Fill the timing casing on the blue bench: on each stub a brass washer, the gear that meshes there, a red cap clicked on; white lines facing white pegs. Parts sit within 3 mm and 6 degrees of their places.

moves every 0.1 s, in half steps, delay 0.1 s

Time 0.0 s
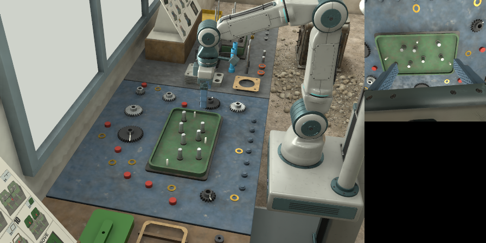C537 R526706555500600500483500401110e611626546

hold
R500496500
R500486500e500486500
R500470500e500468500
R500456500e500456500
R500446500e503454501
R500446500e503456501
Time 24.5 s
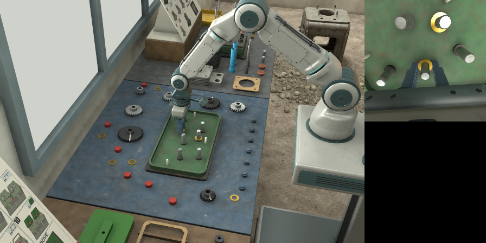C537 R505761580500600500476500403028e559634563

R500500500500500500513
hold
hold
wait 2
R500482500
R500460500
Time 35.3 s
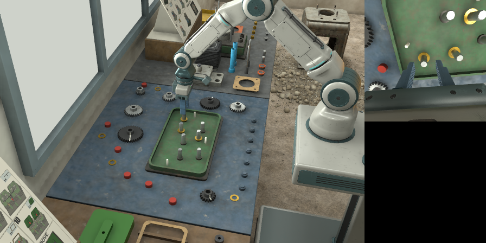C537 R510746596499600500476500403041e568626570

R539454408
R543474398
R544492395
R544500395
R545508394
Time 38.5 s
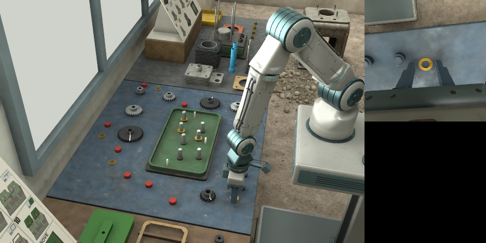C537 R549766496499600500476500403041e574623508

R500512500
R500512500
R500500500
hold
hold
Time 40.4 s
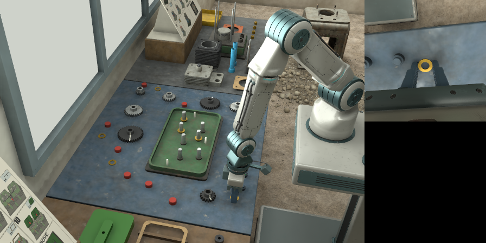C537 R549766496499600500476500403028e575623508

R494462528
R484460554
R478462582
R473464597
R470468603
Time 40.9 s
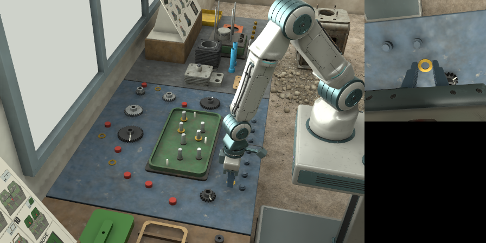C537 R545756511500600500476500403028e577616520

R469472606
R469476606
R469478606
R470480608
R470482608
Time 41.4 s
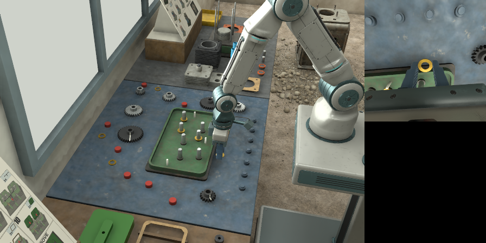C537 R538750538500600500476500403028e577613539

R467484607
R469486609
R469490609
R469492609
R470498601
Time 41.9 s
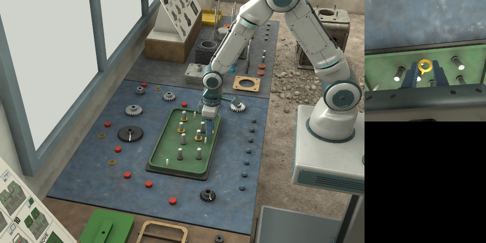C537 R530747565500600500476500403028e577614555

R475504588
R482512565
R489518542
R492516521
hold
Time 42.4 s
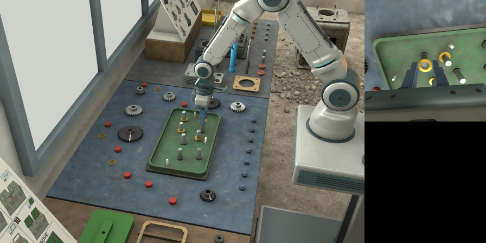C537 R526750581500600501476501403028e574618564

hold
R502500499
hold
hold
R500502500
R500506500
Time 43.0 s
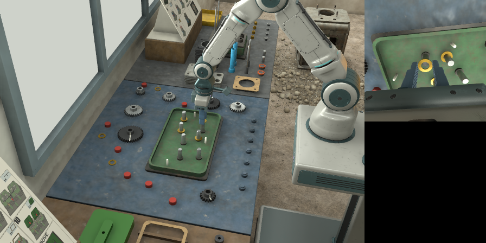C537 R526750581500600501476501403028e573619564

R500510500
R500510500
R500512500
R500512500
R500512500
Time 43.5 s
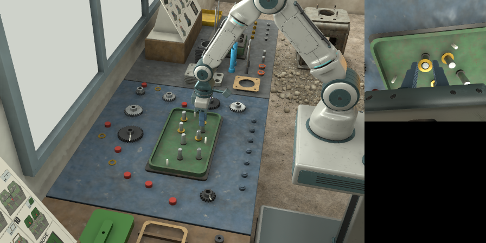C537 R526753581500600501476501403028e572620565

R500512500
R500512500
R500512500
R500512500
R500512500
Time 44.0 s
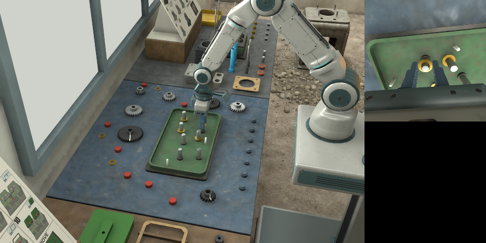C537 R526756581500600501476501403028e570622565

R500512500
R500512500
R500512500
R500512500
R500512500
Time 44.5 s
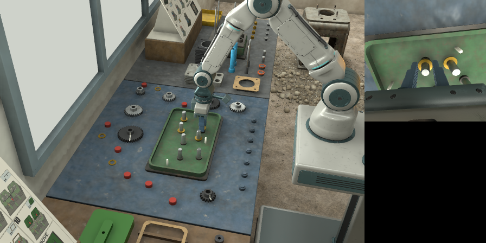C537 R526759581500600501476501403028e568624566

R500512500
R500510500
R500508500
hold
hold
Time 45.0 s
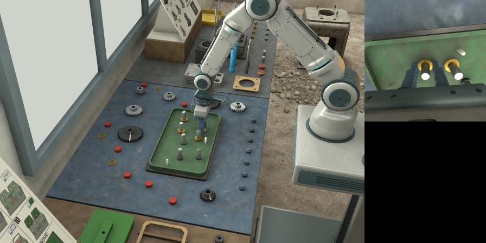C537 R526762581500600501476501403028e567626566

hold
R500500500500500500514
R500500500500500500513
hold
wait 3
R500480500
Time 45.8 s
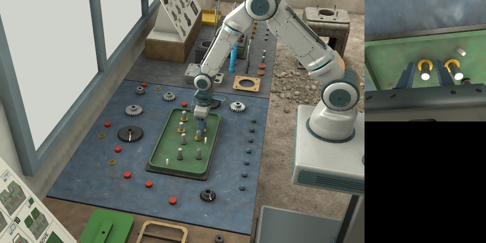C537 R526762581500600501476501403041e567626566

R500458500
R500430504
R504418514497500499500
R510422546497496499500
R516440579500492500500
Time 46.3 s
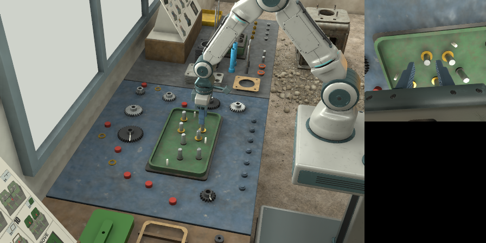C537 R527746584500600500477500403041e577616566

R519470603500486500500
R519494611500482500500
R521516614499478498500
R521528614502478499500
R522538608500478500500
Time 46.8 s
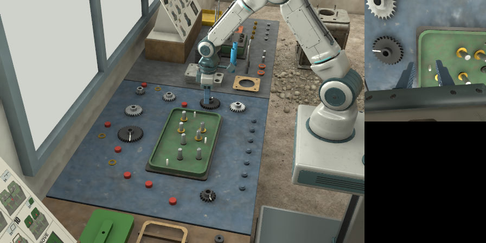C537 R532744612500600500493500400041e582619581

R519544603500478500500
R517548588500480500500
R513548570503484501500
R507542542503488501500
R505532523500492500500
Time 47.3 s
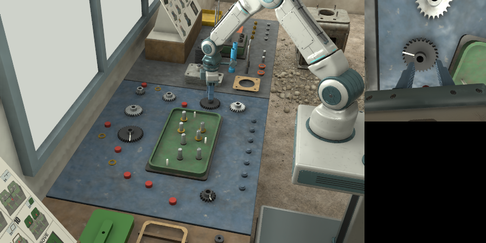C537 R537756632500600500509500400041e582630596

R501518509
hold
R500500500
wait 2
R500502500
R500506500501498502500
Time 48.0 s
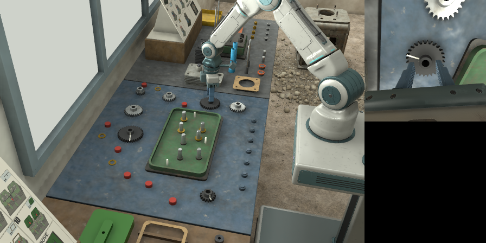C537 R537758633500600500510500401041e581632598

R500510500
R502512499500500500500
R500512500
R500512500
R500512500
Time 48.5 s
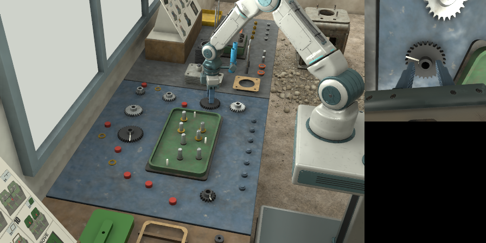C537 R537761633500600500511500401041e580634599

R500512500
R500508500
hold
hold
R500500500500500500460
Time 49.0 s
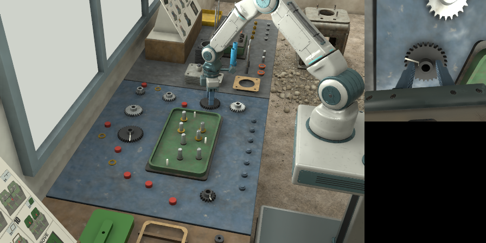C537 R537763633500600500511500401041e580635599

hold
hold
hold
R500496500
R499482498
R493464493500502500500
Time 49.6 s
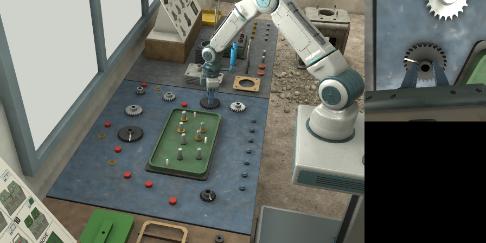C537 R537762633500600500511500401028e580634599

R480448475501510502500
R465442458501520502500
R453444442500532500500
R445448433500540500500
R441456428500546500500
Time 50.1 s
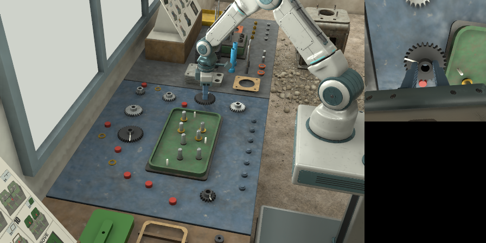C537 R528750622500600500490500401028e578626588

R440462426500546500500
R439468425500546500500
R440476426500544500500
R446486432500542500500
R456500445500536500500
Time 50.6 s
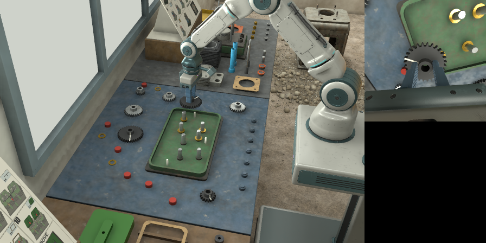C537 R512743604500600501452500412028e570625572

R472510466500526500500
R486516481500516500500
R497510495500508500500
hold
R500496500
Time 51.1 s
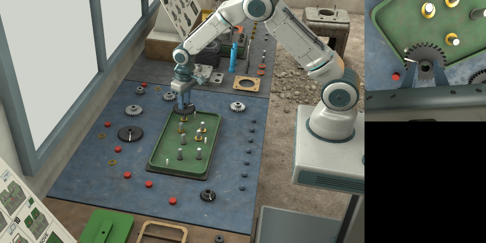C537 R508746599500600501441501420028e566627569

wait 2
R502498499
R502502499500502500500
R500506500
R500508500
R500508500
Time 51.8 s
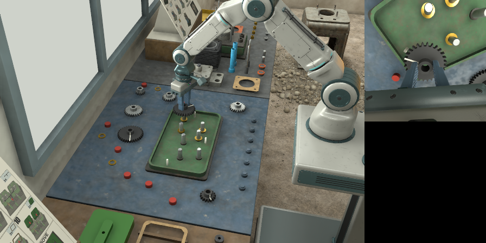C537 R508747599500600501440501420028e565628569

R502508499
R500508500
R501508502
R501508502
R500508500
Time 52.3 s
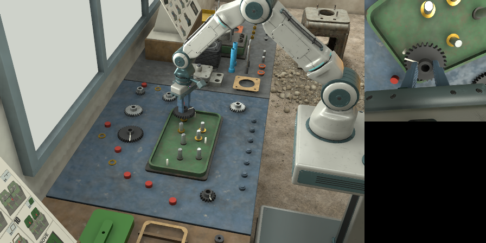C537 R508750599500600500440501420028e564630570

R500508500
R500508500
R500508500
R500508500
R500508500
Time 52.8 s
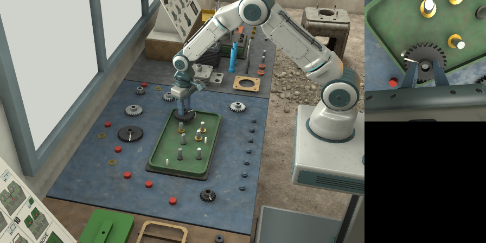C537 R508754599500600501440501420028e563632570

R500508500
R500510500
R500510500
R500508500
R500504500
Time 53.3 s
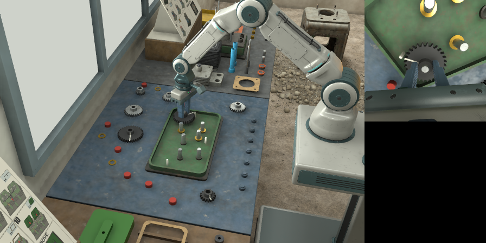C537 R508757599500600501440501420028e562634571

hold
hold
R500502500501500502514
R500502500501500502512
R503502501500500500500
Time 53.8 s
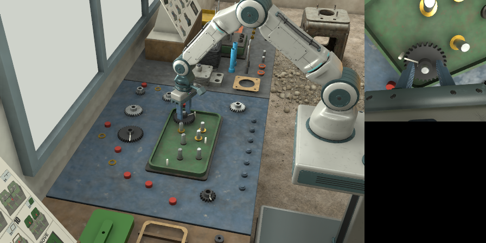C537 R508757599499600501440500420041e562634571

hold
R500500500
hold
hold
hold
R501484502
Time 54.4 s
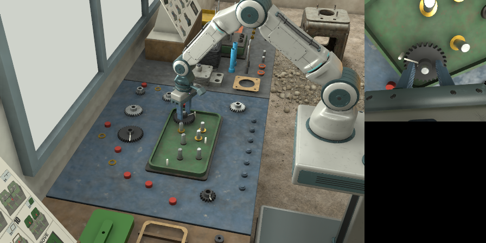C537 R508757599500600501440500420040e562634571

R501466502
R497444511
R491438524
R479448553
R474468575
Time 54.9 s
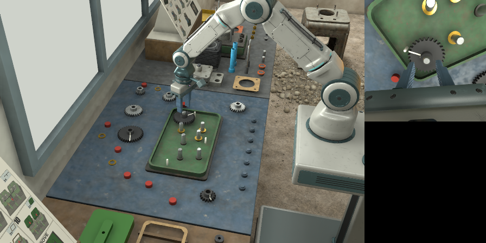C537 R507746602500600501440500420040e565629571

R469490590
R468504593
R468516593
R467524591
R468532588
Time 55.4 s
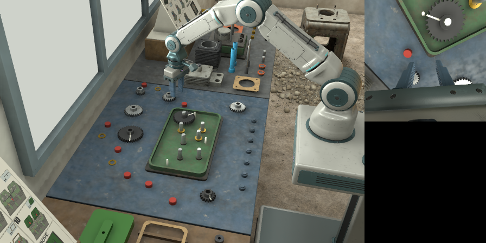C537 R500746625500600500440500420040e561643584

R470538584
R474542572
R480542555
R486536534
R493528519
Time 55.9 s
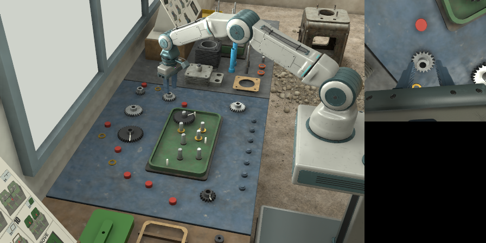C537 R493756643500600500440500420040e558663594

R497516507
hold
hold
hold
hold
R500504500
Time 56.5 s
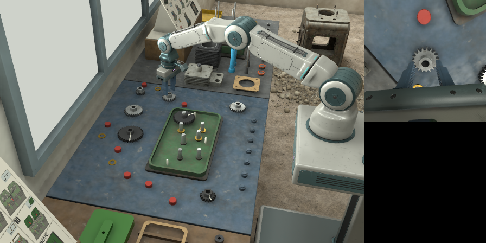C537 R493758644500600501440501420040e557665594

R500508500
R500512500
R500512500
R500512500
R500512500
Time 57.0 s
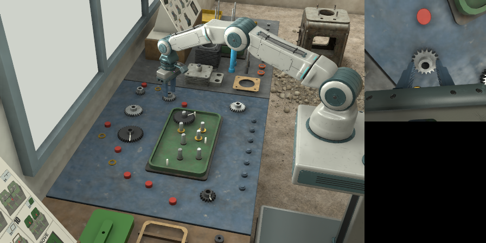C537 R493761644500600501440501420040e557667595

R500512500
R500510500
hold
hold
hold
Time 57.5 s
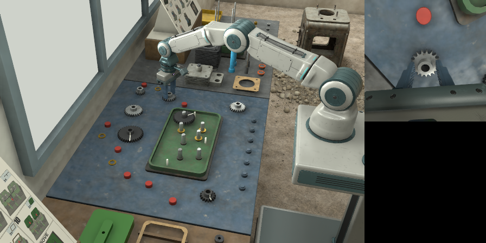C537 R493763644500600501440501420040e557668595

R501498502500500500460
hold
R500500500
hold
R501496497
R502482496
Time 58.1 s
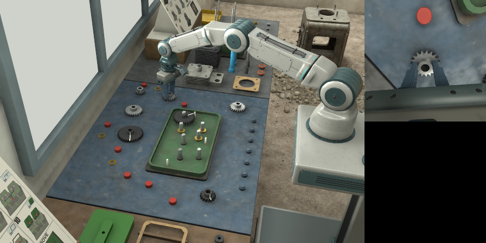C537 R493763644500600501440501420028e557668595

R505464490
R516448469
R530444446
R541448425500498500500
R546454415
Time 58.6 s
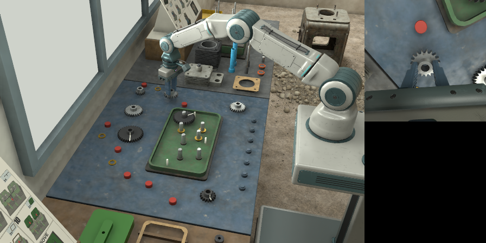C537 R497753637500600501440501420028e560650589

R549462408
R551468407499498498500
R553472406
R552476405
R552480405498498501500
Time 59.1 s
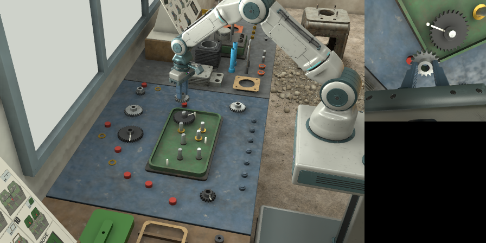C537 R509745613500600501441501419028e568629575

R552484405
R553488406
R553494406
R546502418499498498500
R536508433
